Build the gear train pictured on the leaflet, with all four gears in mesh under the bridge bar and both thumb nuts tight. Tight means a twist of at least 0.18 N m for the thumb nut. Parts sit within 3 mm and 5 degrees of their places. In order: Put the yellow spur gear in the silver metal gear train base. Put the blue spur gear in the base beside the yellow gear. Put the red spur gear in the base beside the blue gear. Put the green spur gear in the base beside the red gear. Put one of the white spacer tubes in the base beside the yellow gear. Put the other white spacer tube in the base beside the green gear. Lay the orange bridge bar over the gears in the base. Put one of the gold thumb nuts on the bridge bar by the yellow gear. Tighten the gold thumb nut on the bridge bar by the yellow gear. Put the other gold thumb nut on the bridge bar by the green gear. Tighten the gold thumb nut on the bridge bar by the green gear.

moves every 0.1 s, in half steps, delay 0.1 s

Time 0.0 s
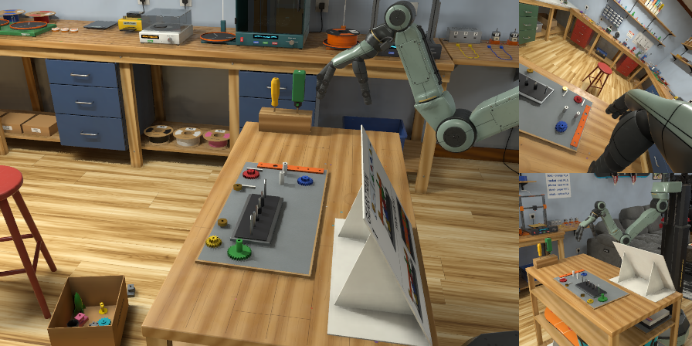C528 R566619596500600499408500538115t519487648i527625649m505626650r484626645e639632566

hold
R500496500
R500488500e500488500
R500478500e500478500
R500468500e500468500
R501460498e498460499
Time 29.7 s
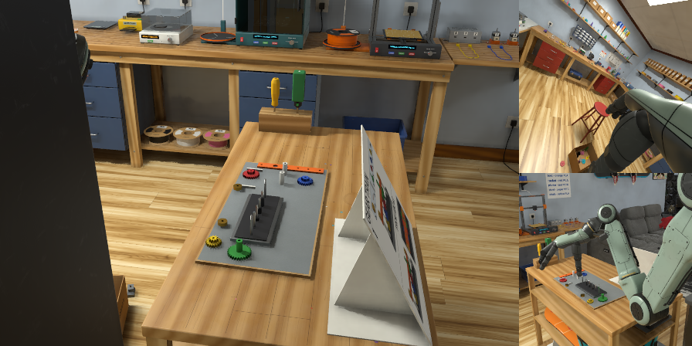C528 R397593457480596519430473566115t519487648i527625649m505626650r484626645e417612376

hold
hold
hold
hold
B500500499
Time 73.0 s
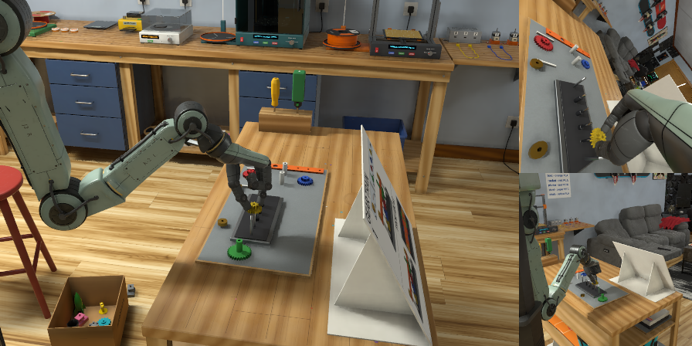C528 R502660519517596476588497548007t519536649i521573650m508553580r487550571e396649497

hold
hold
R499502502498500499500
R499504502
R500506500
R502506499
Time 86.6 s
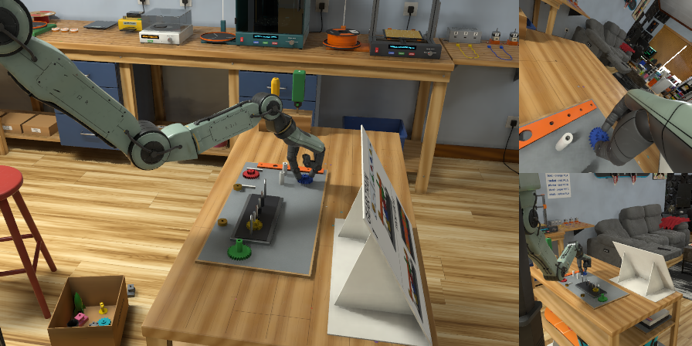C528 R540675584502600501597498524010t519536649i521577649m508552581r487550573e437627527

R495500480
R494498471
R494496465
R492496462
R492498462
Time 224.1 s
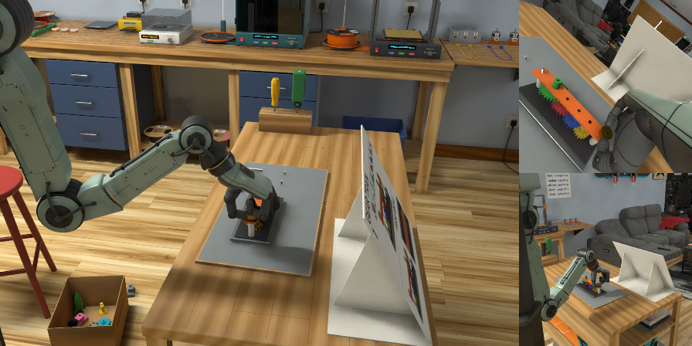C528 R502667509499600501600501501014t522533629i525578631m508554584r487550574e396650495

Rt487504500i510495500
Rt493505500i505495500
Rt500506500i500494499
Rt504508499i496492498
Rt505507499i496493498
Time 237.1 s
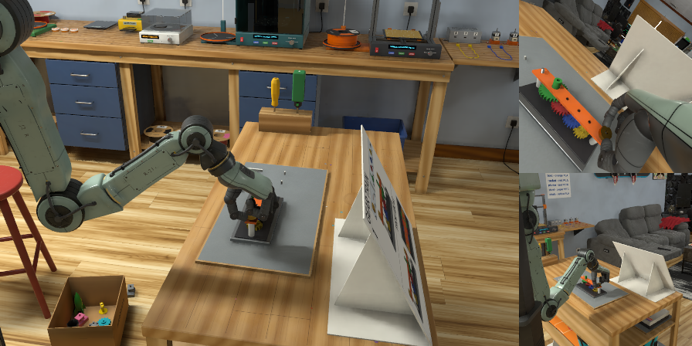C528 R501667509499600501600501501008t518536630i527573631m508554584r487550574e396650495

Rt503499499i498501499
Rt502498499i499504500
R501500502t501498499i500504500
Rt497499500i504502500
Rt491500500i509499500
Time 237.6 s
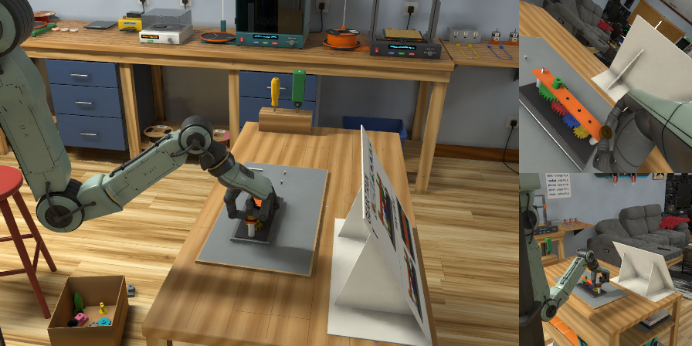C528 R501667509499600501600501501013t522534629i524577630m508554584r487550574e396650495

Rt487502500i512496500
Rt488504500i510495500
Rt495505500i504495500
Rt501507499i499493498
Rt505508499i496492498
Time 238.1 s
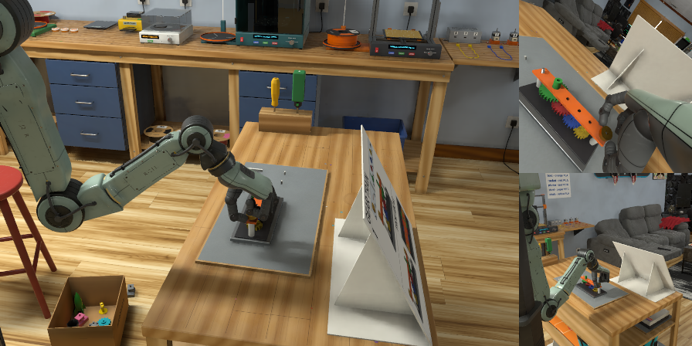C528 R502667509499600501600501501008t508536629i538573630m508554584r487550574e396650495

Rt506506499i496494498
Rt505504499
hold
Rt505504499i496496498
Rt505503499
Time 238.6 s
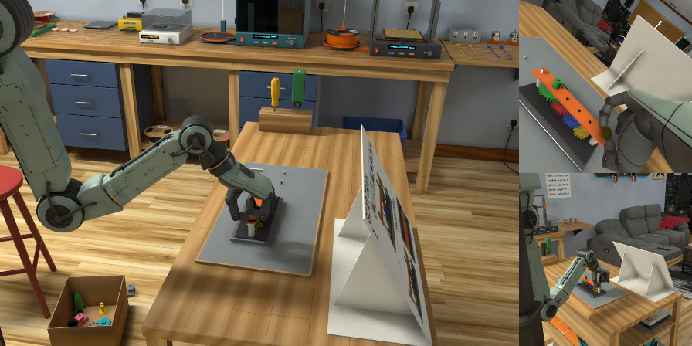C528 R501667509499600501600501501002t511540629i536569630m508554584r487550574e396650495

Rt506503498i496497498
hold
Rt506504498i497496498
hold
Rt501500500i499501500
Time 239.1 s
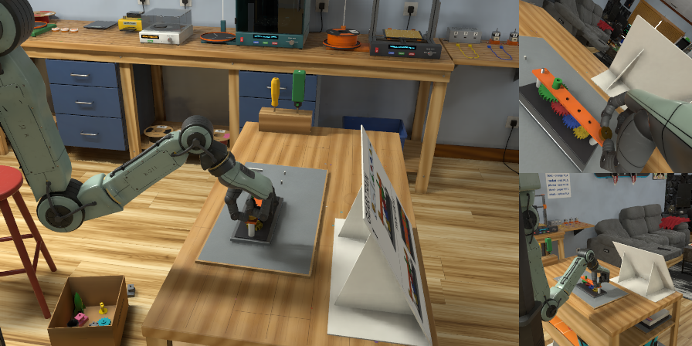C528 R502667509499600501600501501005t513538629i533571631m508554584r487550574e396650495

Rt500498500i501503500
Rt499497499i502504499
Rt498498499
Rt496500500i503501500
Rt495501500i504498500
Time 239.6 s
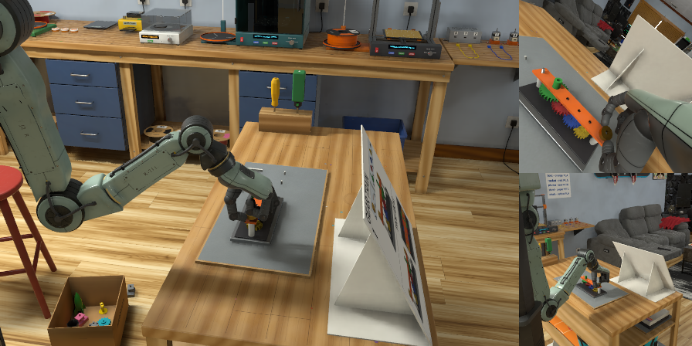C528 R501667509498600501600501501011t513534629i534575630m508554584r487550574e396650495

Rt495502500i504497500
Rt498503500i502497500
Rt502505500i499496500
Rt505507499i496493499
Rt505508499i495493498
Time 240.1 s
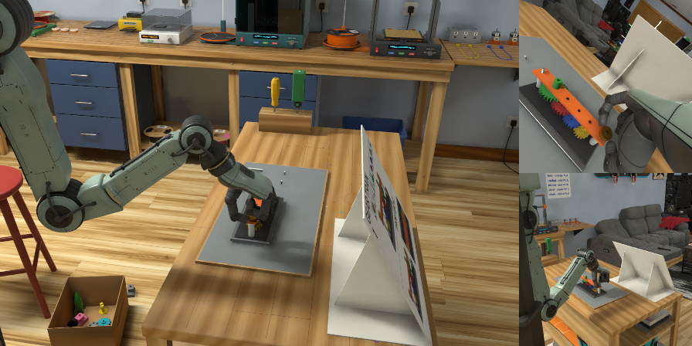C528 R501667509498600501600502501005t508538629i538571630m508554584r487550574e396650495

Rt505505499
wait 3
Rt505505498
Ri497495497
hold
hold
Ri497496498
Rt503504498i498497498
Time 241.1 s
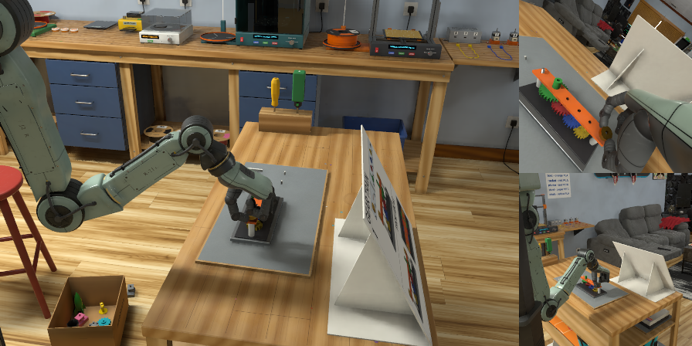C528 R501667509499600501600501501003t511539630i535569631m508554584r487550574e396650495

Rt500500499i501500499
Rt498497500i503503500
Rt499497500i501504500
Rt504497500i497505500
Rt509497500i492505500
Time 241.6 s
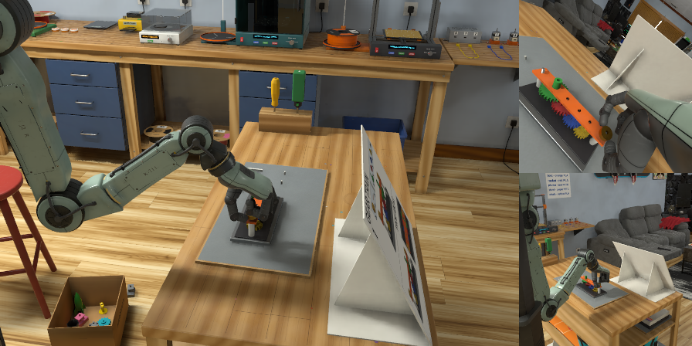C528 R501667509499600501600501501007t509537629i537573631m508554584r487550574e396650495

Rt512497500i490504500
Rt499500500i501500500
Rt499500500i499501500m500499502r500499502
Rt504499499i495503500m500499505r500499505
Rm500499505r500499506
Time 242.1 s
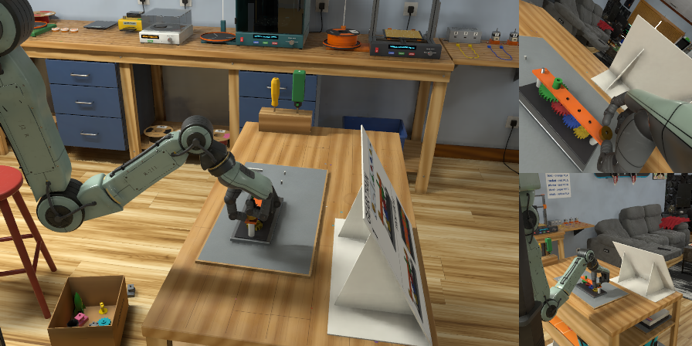C528 R501667509499600501600501501012t516534629i529578631m508553585r487549575e396650495

Rt504501500i496497500
Rt501500500i499495500
Ri500495500
Ri500495500
Rt501501500i500499500
Rt501503499i501498499m500500499r500500498
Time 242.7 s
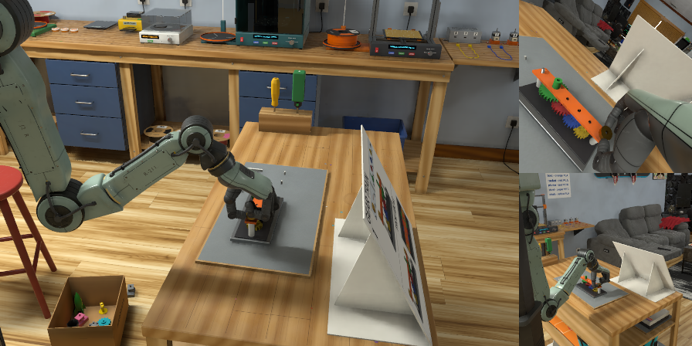C528 R502667509499600501600501501012t522533629i524574631m508553589r487549580e396650495

Rt501506498i501496497m500499496r500500496
hold
Rm500500496r500500496
Rm500500496r500500497
Rm500500496r500500497
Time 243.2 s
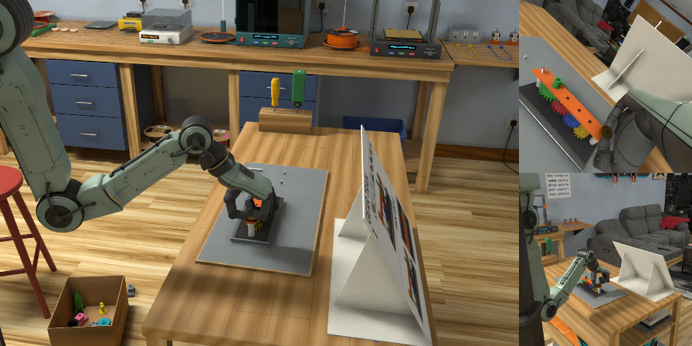C528 R501667509499600501600501501009t522535629i524575630m508552585r487549575e396650495

Rm500500496r500500497
hold
Rm500500496r500501497
hold
Rm500501497r500501497
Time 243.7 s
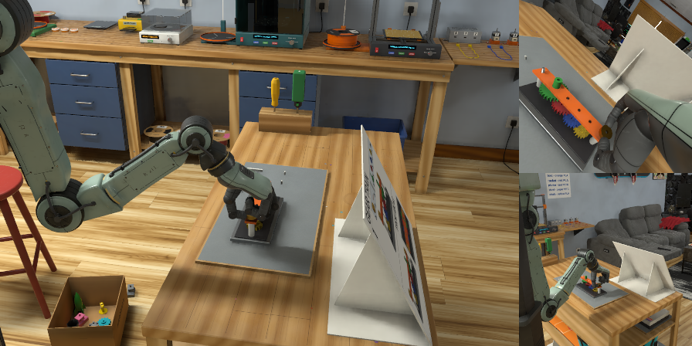C528 R501667509499600501600501501009t522535629i524575630m508552578r487550570e396650495

hold
Rm500502499r500501498
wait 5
Ri501497499m500500501r500500501
Rt500499500i500504500m500500502r500499502
Rt499497500i501505500m500500503r500499503
Rt495498500i505503500m500500503r500499503
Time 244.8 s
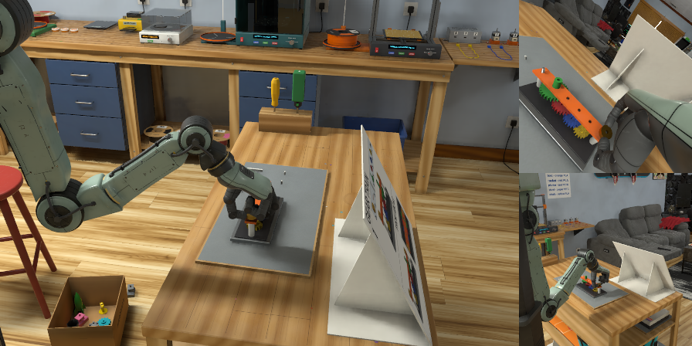C528 R501667509499600501600501501010t522535629i524575630m508554577r487551568e396650495

Rt490500500i510499500m500500503
Rt486503500i512495500m500500503r500500502
Rt490505500i509494500r500500502
Rt496506499i503494499
Rt503508499i498493498m500500501r500500501
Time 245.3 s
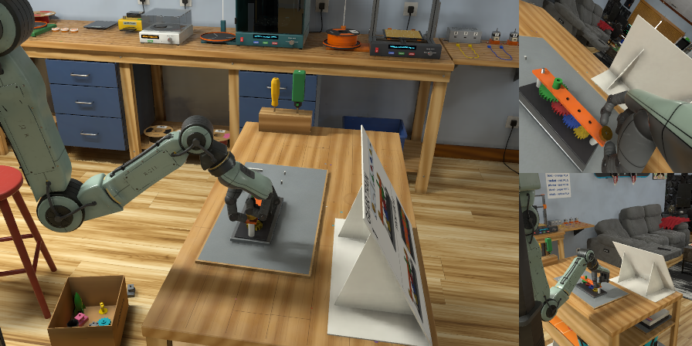C528 R502667509499600501600501501010t508535629i537575631m508554582r487550572e396650495

Rt505508499i495492498r500500501
Rt506506499m500500501
Rr500500501
Rt506504499i496496498m500500501
Rt507503498i495497497
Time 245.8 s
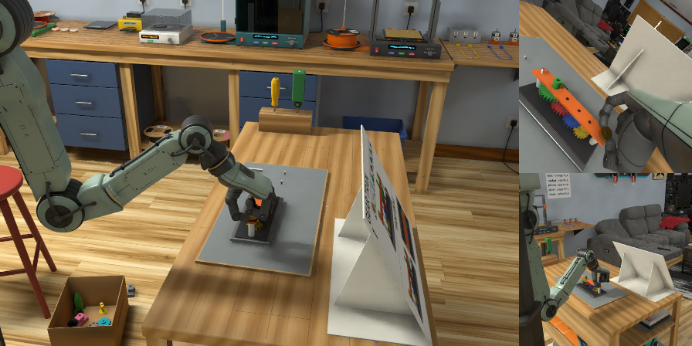C528 R501667509499600501600501501002t510540629i536570630m508554583r487550574e396650495

Rt509503498i494497498
Rt510503497i494497497
Rt510504498i495497498
Rt509505497i496496497
Rt507505497i497495498r500500501
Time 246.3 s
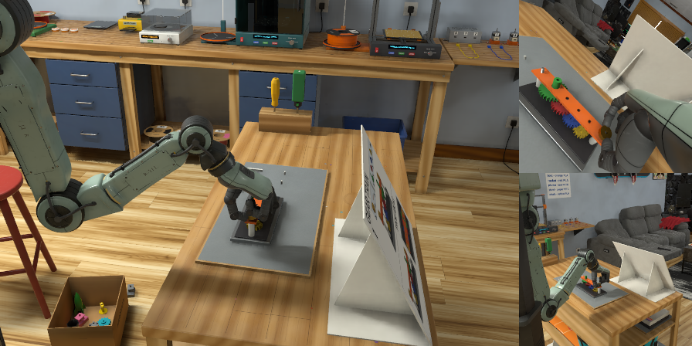C528 R501667508499600501600501501008t517537629i528574630m508554584r487550574e396650495

Rt503498499i497501500
Rt503497499i499504500
Rt502497499i500505500
Rt498498500i503503500m500500501
Rt492500500i508500500
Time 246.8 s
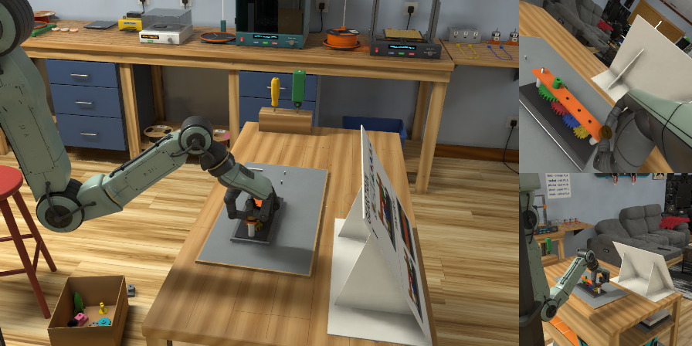C528 R501667509499600501600501501013t521534629i524577630m508554584r487550575e396650495

Rt487502500i512496500
Rt487505500i511495500
Rt493505500i505494500
Rt500507500i500493499
Rt505508499i496492498
